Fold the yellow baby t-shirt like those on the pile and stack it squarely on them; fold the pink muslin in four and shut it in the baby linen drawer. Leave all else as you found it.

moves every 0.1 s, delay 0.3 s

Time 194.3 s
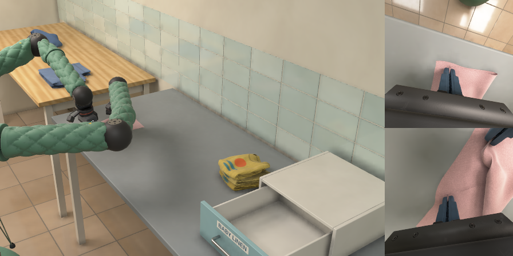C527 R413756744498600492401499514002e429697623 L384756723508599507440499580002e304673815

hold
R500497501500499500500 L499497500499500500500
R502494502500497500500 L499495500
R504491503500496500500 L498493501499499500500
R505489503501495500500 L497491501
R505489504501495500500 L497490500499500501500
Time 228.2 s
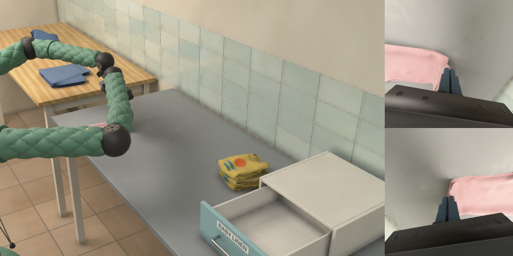C527 R420737744517597519418525448003e429696610 L410731769524597507582476552002e287680828

R480502488505500492500e499502491 L471503483505500492500
R481505489505500492500e500506490 L471509483505501492500
R482507489505500492500 L473512484504500492500
R483509489505500492500 L475514484504500492500
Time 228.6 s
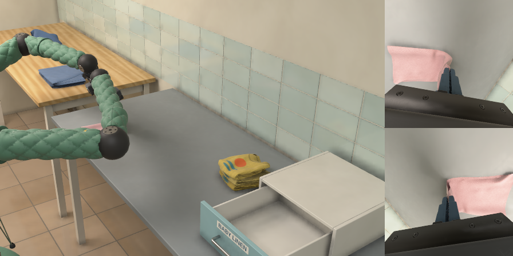C527 R412736739526593525421536450003e429695603 L398728761535593514579463550002e279677831

R484510490504500492500 L477515486505500493500
R486509492504500493500 L480514488505500493500
R487509493504500494500 L482514489504500493500
R488510493503500494500 L484516491503500494500
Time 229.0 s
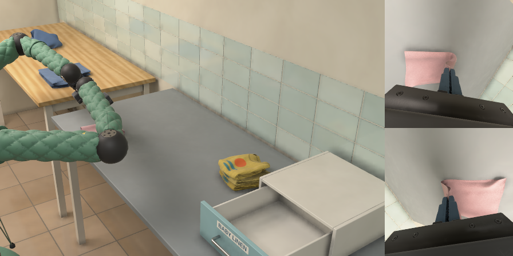C527 R405739734537587532426549453003e428697599 L387734754546587520573450546002e275678834

R489511494503500494500 L485517492503500495500e501511501
R491512495503500494500e500509499 L487517493504500495500e502506500
R492510495503500495500 L489515493503500495500e504512499
R492509495503500496500 L491515494503500496500
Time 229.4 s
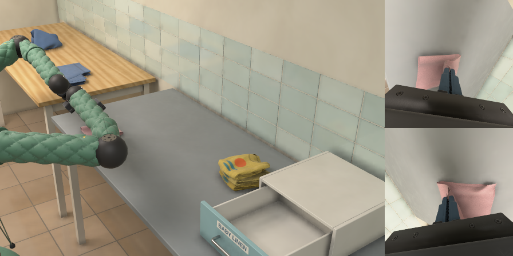C527 R400743731545581537431558456003e428700597 L379740749554580525568441543002e274682835

R494507497502500496500 L492513496502500496500
R496505499 L495508498
hold
hold
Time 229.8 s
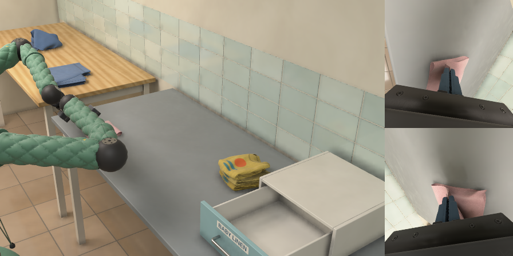C527 R397748728551576541436565459003e428703596 L375748746559575529564434540002e276685834

hold
R497500498 L497499499
R494502497 L496500499
R493503496501500500500 L495502499501500500500
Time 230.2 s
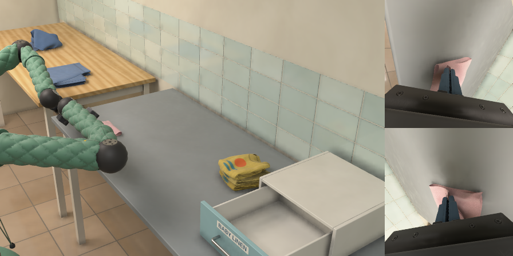C527 R396750728552574541437567460003e428704596 L374750746561574529563433540002e276688835

R492503496 L495502499
R493502496 L494502499
R493502496 L494501499
R494501497 L495501499
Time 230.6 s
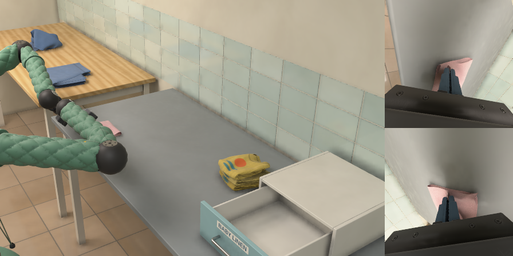C527 R394751727552574542437567460003e428705596 L373751745561574530563433539002e276688835

R496500498500500499506 L496501499
hold
R499498500500501500516 L498499500500499500500
R500497501
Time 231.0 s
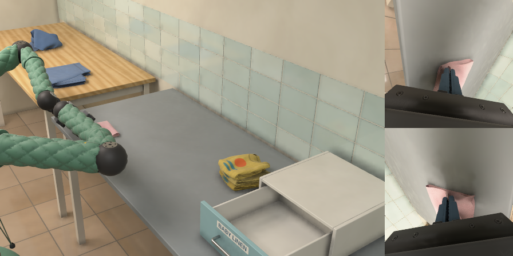C527 R392753725552574542437567460003e428706595 L371752745561574530563433539002e276689835

R501496502500500500510 L499498500500500500500
R503495503
R503496503500500500507
R503494503
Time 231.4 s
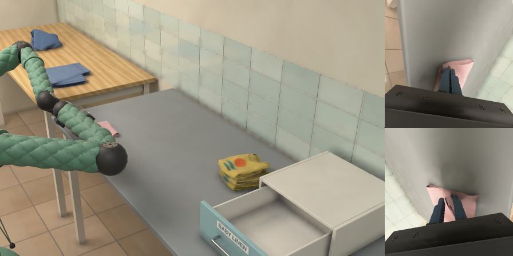C527 R392752725553574542437567461027e428706596 L371752745560574531563433539002e276689835

R503495503
hold
hold
R499498500
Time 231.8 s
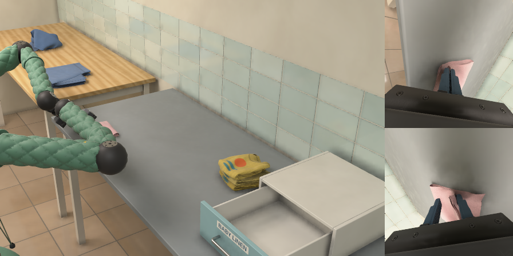C527 R394751727553574542437567461037e428705596 L371752745560574530563433539002e276689835

R499498500
hold
R499498500498500503500
R499499501495500507500
R500499502493500510500
R500500502492500512500e500494503 L499499500e500503500
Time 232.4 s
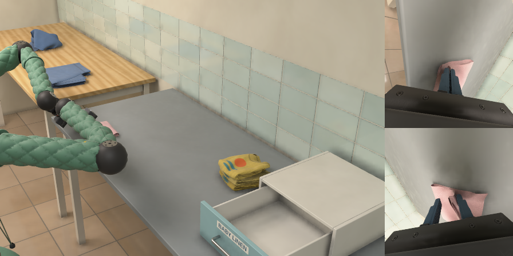C527 R394750727553574542437567461037e428705595 L371752745560574530563433539002e276689835

R500500501492500514500 Le501502499
R500500500491500515500
R500500500491500514500
R499501501490499515500
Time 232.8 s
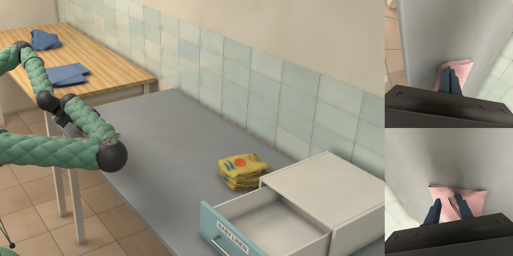C527 R395750727542584535429554455037e428703596 L371752745560574530563433539002e276689835

R498501501491499514500
R498502501492500513500
R499502500493500511500
R499501500494500509500
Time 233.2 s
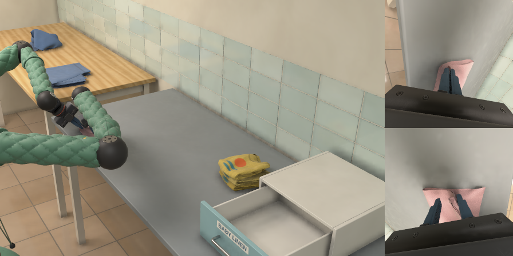C527 R395751727523595523420531449037e428701598 L371752745560574530563433539002e276689835

hold
hold
R499499500500500500500
hold
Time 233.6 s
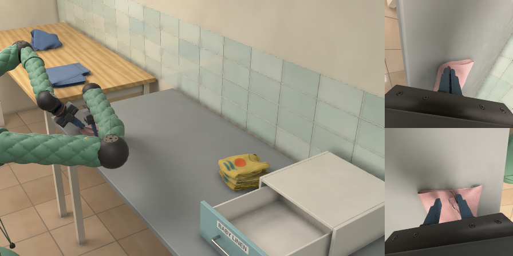C527 R395752728506599512416512447037e429703601 L371752745560574530563433539002e276688835

hold
R499499500498500503500
R498499500495500507500
R498499500493500509500
R498499500492500510500
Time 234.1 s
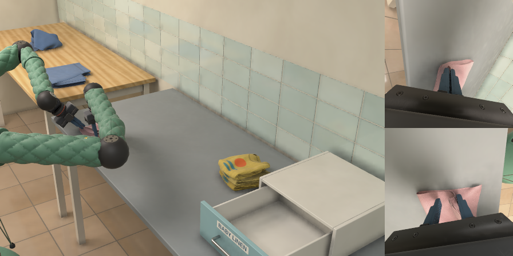C527 R395753728505599511416510446037e429703601 L371752745560574530563433539002e276688835

R497499500492500511500
R497499501492501512500e501504514
R498499500493501510500
R498498500494500508493
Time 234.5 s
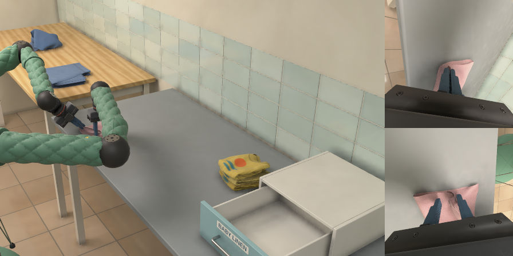C527 R395753728491600501416493446037e429704604 L371752745560574530563433539002e276688835

R497499499497500505500
R496499499499500502485
R496500498
R495500498500500500492
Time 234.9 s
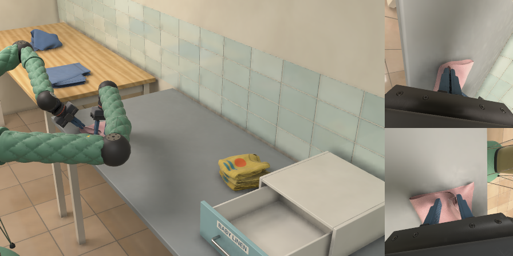C527 R394753728477597492418476448032e429705608 L371752745560574530563433539002e276688835

R495500498
R495500498500500499493
R496500498500500499493
R496500498500500500495
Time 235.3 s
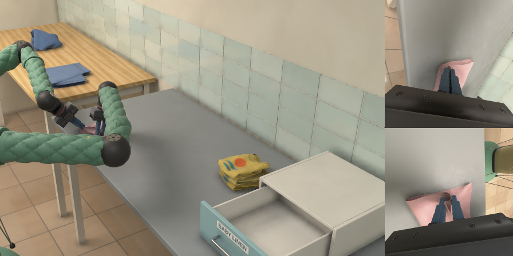C527 R393754727476597491418475448014e429705608 L371752745560574530563433539002e276688835

hold
R498499499
hold
hold
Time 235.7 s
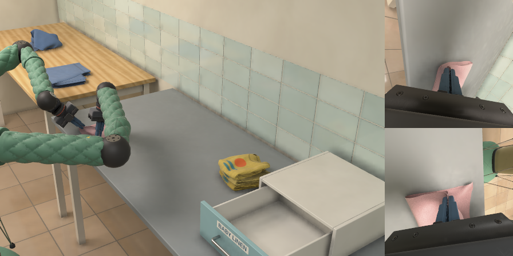C527 R391754726477597491418475449003e429706607 L371752745560574530563433539002e276688835

hold
R499495500502501497500 L502494501499501502500
R500492501503502495500 L504489502498502503500
R502489501505503493500 L506485503497503505500
R503488501505503491500 L507484504496503506500
R503486501506503490500 L509482505496503506500
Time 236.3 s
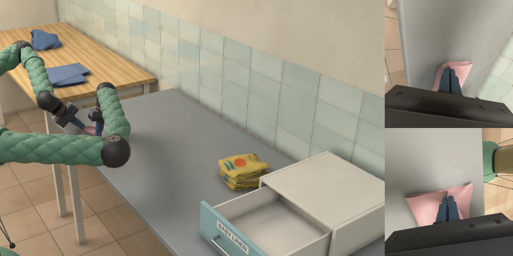C527 R391754726478597492417477449003e429705607 L371752745560575530564434539002e276688835

R503485502506504490500 L510481506496504506500
R504484502507504489500e499488496 L511480507496505507500
R505484502507504489500e499489496 L512479506495504508500e498491499
R505483502506502489500 L512479506495502508500e502491498
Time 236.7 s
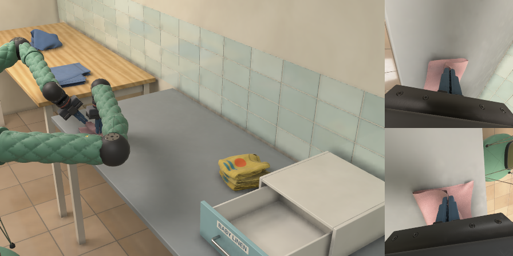C527 R393749726489599500413491451003e429702604 L375745747554581523570441540002e273684835

R506483502505501490500 L513477506496501507500e505490497
R505486501505500491500 L512483506496501507500e506494496
R506485502504500491500 L512482507497500507500e508494495
R506485502504500492500 L511482506497500507500
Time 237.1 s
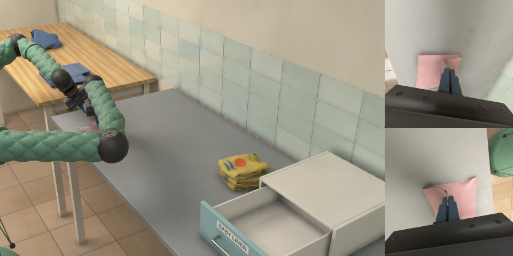C527 R395743727505599510411509455002e428697602 L380737750546587515578452539002e272678835

R505486502504500492500 L510484506497500506500
R504489502503500493500 L509487505497500505500
R503491502502500495500 L507489504498500504500
L504492502
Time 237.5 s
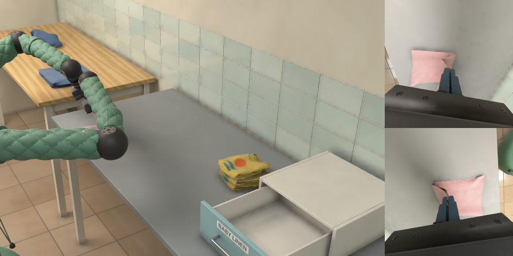C527 R398737728517597516413523457002e428693600 L386730752537592510583462541002e274675833

R500497500501500499500
R499498500 L499498500500500500500
hold
L498499501
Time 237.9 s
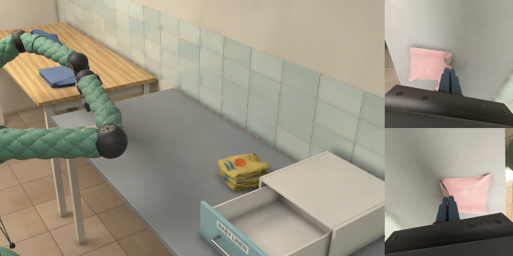C527 R400734729524595520415530457002e428692600 L389726754531595507585469542002e276673832

hold
R498498500
R498496500500500499500
R497494499500500498500 L498498500501500499500
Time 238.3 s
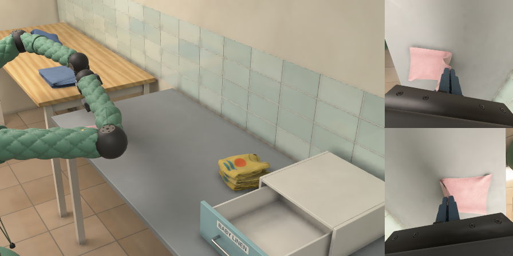C527 R400734729524595520415531458002e428692600 L389726754531595507585469542002e276673832

R496494498501500497500 L496498499501499498500
R494497497502501496500 L495499499501499497500
R493502497502501495500 L493503498502500496500
R491508496502500494500 L490507496503500494500
